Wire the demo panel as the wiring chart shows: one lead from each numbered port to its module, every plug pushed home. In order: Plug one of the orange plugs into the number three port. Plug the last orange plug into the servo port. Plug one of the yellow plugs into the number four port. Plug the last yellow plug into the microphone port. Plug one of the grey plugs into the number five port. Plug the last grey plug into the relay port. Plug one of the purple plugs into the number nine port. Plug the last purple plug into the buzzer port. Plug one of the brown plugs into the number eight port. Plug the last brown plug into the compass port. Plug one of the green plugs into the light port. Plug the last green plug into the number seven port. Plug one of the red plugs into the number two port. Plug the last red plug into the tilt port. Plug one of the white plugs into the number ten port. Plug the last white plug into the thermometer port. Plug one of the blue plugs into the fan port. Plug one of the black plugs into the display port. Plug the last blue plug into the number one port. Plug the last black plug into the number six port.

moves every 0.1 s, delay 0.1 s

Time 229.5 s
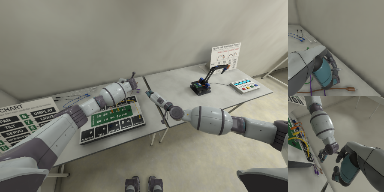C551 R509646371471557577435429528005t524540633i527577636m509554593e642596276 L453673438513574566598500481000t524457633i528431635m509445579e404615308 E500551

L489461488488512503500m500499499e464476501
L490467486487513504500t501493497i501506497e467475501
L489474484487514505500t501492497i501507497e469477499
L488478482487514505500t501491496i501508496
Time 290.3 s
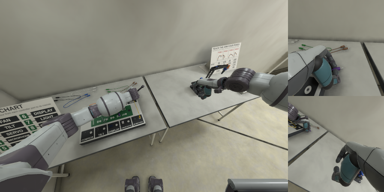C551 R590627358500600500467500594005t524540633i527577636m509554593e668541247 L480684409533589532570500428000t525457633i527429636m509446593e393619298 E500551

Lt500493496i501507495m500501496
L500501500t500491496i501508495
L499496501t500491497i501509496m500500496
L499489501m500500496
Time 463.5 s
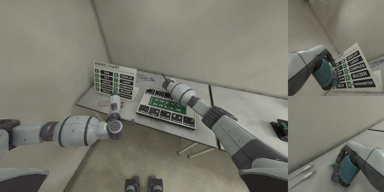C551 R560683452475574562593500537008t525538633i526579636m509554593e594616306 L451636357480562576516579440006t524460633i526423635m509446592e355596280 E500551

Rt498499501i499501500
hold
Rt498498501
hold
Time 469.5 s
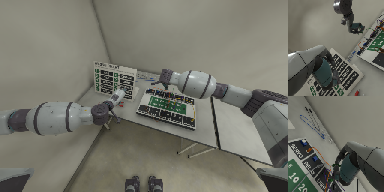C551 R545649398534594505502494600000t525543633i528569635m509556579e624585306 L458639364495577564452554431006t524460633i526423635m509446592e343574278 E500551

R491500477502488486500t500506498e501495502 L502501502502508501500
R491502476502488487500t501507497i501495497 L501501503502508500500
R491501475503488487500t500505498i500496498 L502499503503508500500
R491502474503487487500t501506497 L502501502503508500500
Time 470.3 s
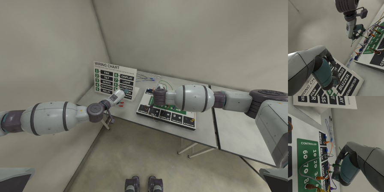C551 R539649378561573532464490593000t524543633i527569635m509556579e625584306 L460639366509571570438559448006t524460633i526423635m509446592e340571273 E500551

R491521473506489488500t501508496i501493496e493512499 L502501503505507498500
R493530478506490489500t501510496i501492496e491515498 L502501503505507498500
R496533487504494493500t501511495i502491495e492516498 L502503503505507497500
R498528495t501507497i501494497 L502502503505507497500
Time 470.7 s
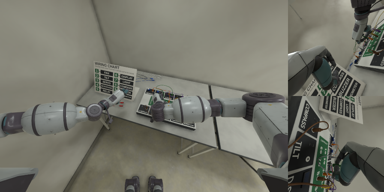C551 R536658368566559547449489585000t524543633i527569635m509556579e623588306 L462639368518566573435563459006t524460633i526423635m509446592e339573271 E500551

R500517500t501506497i501495497 L503502504505507497500
R501508501t501504498i501496498 L504502505506506497500
L507504508505505497500e506508507
R500501500t500504498 L511505511503503498500
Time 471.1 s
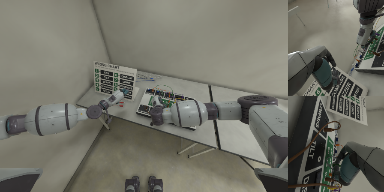C551 R536664368566558548448489585000t525543633i528569635m509556579e621592305 L463640369528559576434569470006t524460633i526423635m509446592e340576269 E500551

L509503510
L504502505
hold
L501500499
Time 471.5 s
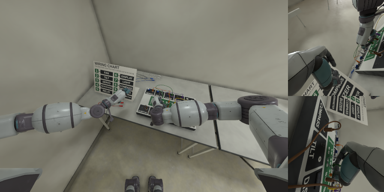C551 R536664368566558548448489585000t524543633i528569635m509556579e621592305 L466641372530558576435570472006t524460633i526423635m509446592e342578273 E500551

hold
hold
L500500501
hold
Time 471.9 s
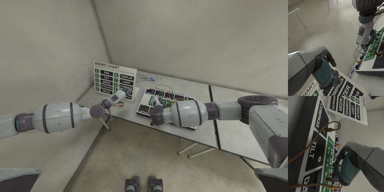C551 R536664368566558548448489585000t524543633i528569635m509556579e621592305 L466641372530558576435570472006t524460633i526423635m509446592e342578273 E500551

hold
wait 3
R500499500
hold
hold
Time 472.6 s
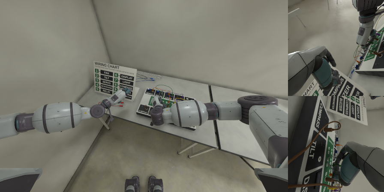C551 R536664368566558548448489585000t524543633i528569635m509556579e621592305 L466641373530558576435570472006t524460633i526423635m509446592e342578273 E500551

hold
R500502499501499501500
R500503498502498503500
R501504498
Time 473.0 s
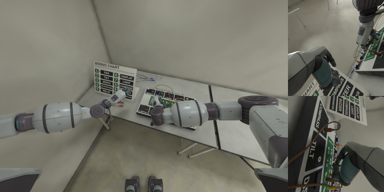C551 R536664367565559549448488584000t524543633i528569635m509556579e621592305 L466641373530558576435570472006t524460633i526423635m509446592e342578273 E500551

R501504500502499501500
R500505500501500500500
R500505500
R500503500
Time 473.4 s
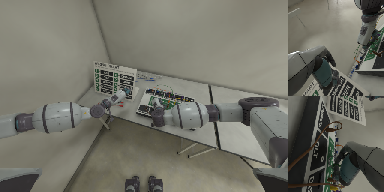C551 R536666367563559550447486584000t524543633i528569635m509556579e622593304 L466641373530558576435570472006t524460633i526423635m509446592e342578273 E500551

R500503500
hold
R500502500
hold
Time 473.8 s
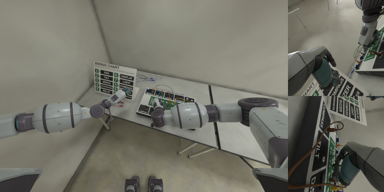C551 R536667367563559550447486584000t524543633i528569635m509556579e622593304 L466641373530558576435570472006t524460633i526423635m509446592e342578273 E500551

hold
Rt501506498i500495498
Rt501507497i501494497
Rt501508497i501493497
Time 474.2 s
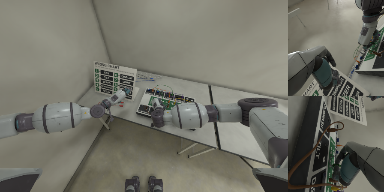C551 R536667367563559550447486584000t524543633i527569635m509556579e622593304 L466641373530558576435570472006t524460633i526423635m509446592e342578273 E500551

Rt502509496i502492496
R500501500t502512494i502489494
R500504500t503518491i503484491
R500507499t503519490i503483490
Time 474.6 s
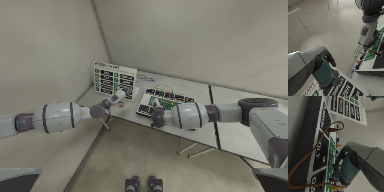C551 R536667367563559550447486584000t524543633i527569635m509556579e622593304 L466641373530558576435570472006t524460633i526423635m509446592e342578273 E500551

R500508500e498501501
R500507501t503519490
R500508501i503482489
R501509501 L500501501500501500500
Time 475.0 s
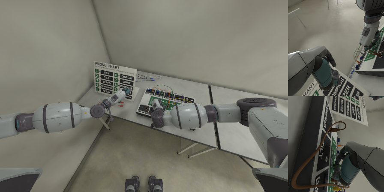C551 R536669368563559550447486584000t523544633i528569636m509556579e621594304 L466641373530558576435570472006t524460633i526423635m509446592e342578274 E500551

R501509501 L500500501
R501509501
R500507501
hold
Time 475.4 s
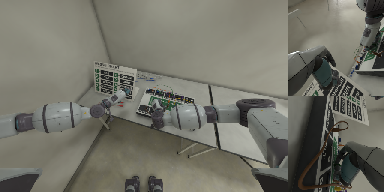C551 R536671368563559550447485584000t521544633i528569636m509556579e621595304 L466641373530558576434570473006t524460633i526423635m509446592e342578274 E500551

hold
hold
R500504501
R500501501
R500500501
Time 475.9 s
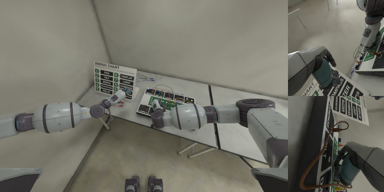C551 R536671367563559550447485584000t521545632i528569636m509556579e621595304 L466641373530558576434570473006t524460633i526423635m509446592e342578274 E500551

hold
hold
hold
hold
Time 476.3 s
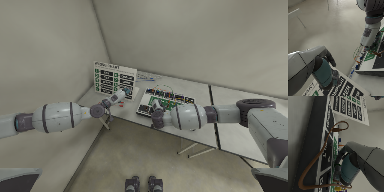C551 R536671367563559550447486584000t521545633i528569636m509556579e621595303 L466641373530558576434570473006t524460633i526423635m509446592e342578273 E500551

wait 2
Rt505513494i502488492m500499503
Rt504503498i500499497m500500507
Rt502496500i498507499m500497510
R499501500t502495501i497508500m500499510
Rt502495501i498508501m500500507
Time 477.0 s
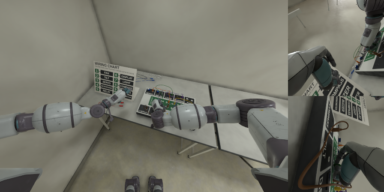C551 R536671367563559550447486584000t523544632i528571635m509554586e621595303 L466641373530558576434570473006t524460633i526423635m509446592e342578273 E500551

Ri499503500
Rt500499500
R499500499i500499500 L500500500499499500500
R495496496 L502498499495498501500
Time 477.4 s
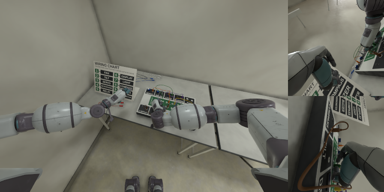C551 R535671367563559550447486584006t525539633i526578635m509554593e621595303 L466641373530558576434570473006t524460633i526423635m509446592e342578273 E500551

R491490493 L504496498490496502500
R488481491e496495506 L505494497487495502500
R488473491e497492508 L504495497486494502500
R491463494e501487508 L503495497486494502500
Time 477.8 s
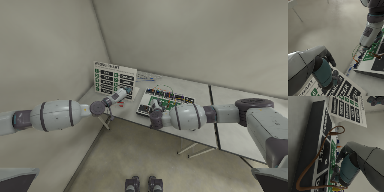C551 R532667365563559550447486583006t524539633i526577635m509554593e620595304 L467640372526567570435565462006t524460633i526423635m509446592e342575275 E500551

R495457496e505484506 L503497497486494502500
R498450499e506480507 L503496498487494502500
R497450499e505480507 L503497498487493502500
R495458496e501485508 L502498498487492502500
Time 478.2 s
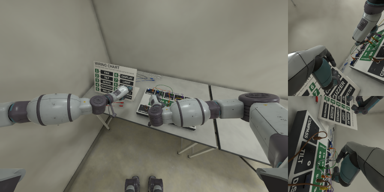C551 R530649363563559551447485583006t524539633i526577635m509554593e621588307 L468638370519579558437555445005t524460633i526423635m509446592e343568281 E500551

R493466495e497489508 L503496498488492502500
R494481496 L503497498488492501500
L503497499488492501500
L502497498489491501500
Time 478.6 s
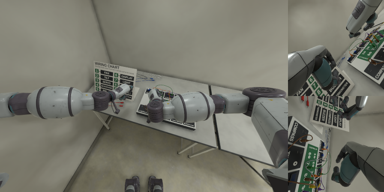C551 R528635361563559551447485583006t524539633i526577635m509554593e621583310 L469638369511588545443543430005t524460633i526423635m509446592e346561288 E500551

R500500500500500500500 L503496498490491501500
R500500500 L502497498490491501500
L502497499490491500500e510489516
L502497499490490500500
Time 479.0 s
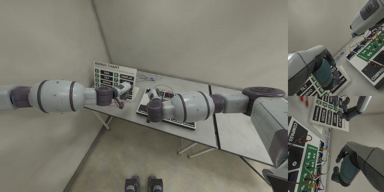C551 R528635361563559550447486583006t524539633i526577635m509554593e621583310 L470637368506594532452531418005t524460633i526423635m509446592e349558294 E500551

L502497498491489500500
L503497498492489500500
L503497498492490500500
L502497498493489500500
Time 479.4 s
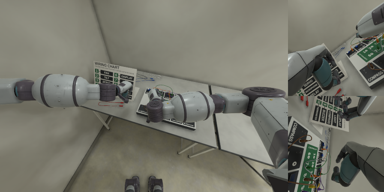C551 R528635361563559550447486583006t524539633i526577635m509554593e621583310 L470636366503598520465520408005t524460633i526423635m509446592e352555299 E500551

L502497498493489500500
L502498498494489500500
L503496499494489500500e512496514
L503497498495488500500e512497514
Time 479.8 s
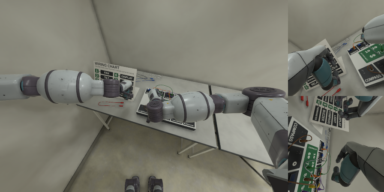C551 R528635361563559550447486583006t524539633i526577635m509554593e621583310 L471635365501599511480511403005t524460633i526423635m509446592e356555303 E500551

L502497498495488500500
L503497497496488500500
L502497497496487500500
L503497497497487500500
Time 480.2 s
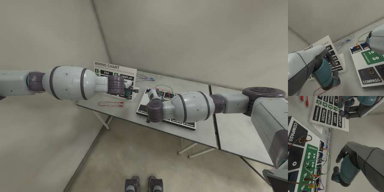C551 R528635361563559550447486583006t524539633i526577635m509554593e621583310 L472634364500600504497504400005t524460633i526423635m509446592e360554308 E500551

L503497497497488501500
L503497497498488501500
L503496497499487500500e513500511
L504496497500487500500
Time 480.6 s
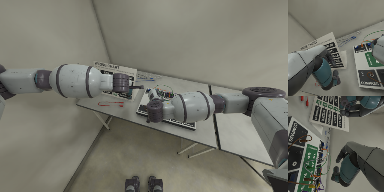C551 R528635361563559550447486583006t524539633i526577635m509554593e621583310 L473632362500600500515500401005t524460633i526423635m509446592e365556312 E500551

L505494496500488501500
L508491492499491501500
L511487490500494501500
L509489492500497501500
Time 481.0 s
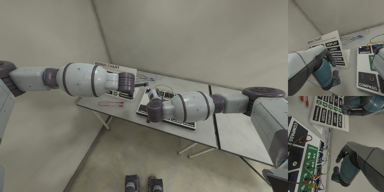C551 R528635361563559550447486584006t524539633i526577635m509554593e621583310 L475630360501600500531500405005t524460633i526423635m509446592e370557316 E500551

hold
hold
hold
B499500500
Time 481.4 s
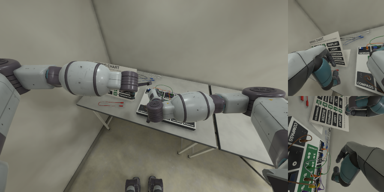C551 R528635361563559550447486583006t524539633i526577635m509554593e621583310 L477627358500600500534500406005t524460633i526423635m509446592e373556318 E500551

B493495500
B481487499
B467478499
B458473499
